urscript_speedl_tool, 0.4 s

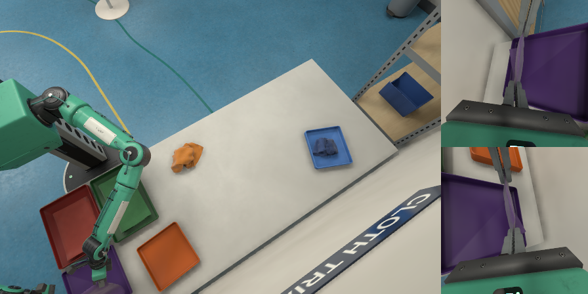R -622 1110 -252, 67 72 -19, 43 -58 -69, 3. L -508 1110 -181, -13 72 -68, -43 58 69, 4. Base. Camera 2015, -1 94 35, 100 1 0

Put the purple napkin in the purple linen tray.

speedl(in_tool([-0.003, -0.082, 0.005, -0.03, 0.00, -0.01]), a=5) # right
rq_move(255) # right
speedl(in_tool([-0.004, 0.084, 0.006, 0.05, 0.00, 0.02]), a=5) # left
rq_move(247) # left
set_base([0.000, 0.000, 0.000])
